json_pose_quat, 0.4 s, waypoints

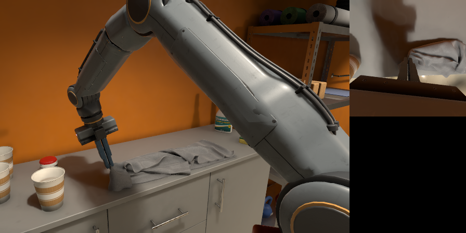R 558 -441 936, -17 -18 -97, -69 -68 25, 4. Camera 190 274 1349, 17 -94 -28, -98 -19 3
{"arm": {"position": [0.558, -0.441, 0.936], "rotation": [0.116, 0.916, -0.380, -0.046], "gripper": 0.004}}

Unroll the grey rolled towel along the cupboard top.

{"arm": {"position": [0.581, -0.419, 0.902], "rotation": [0.099, 0.919, -0.380, -0.038], "gripper": 0.000}}
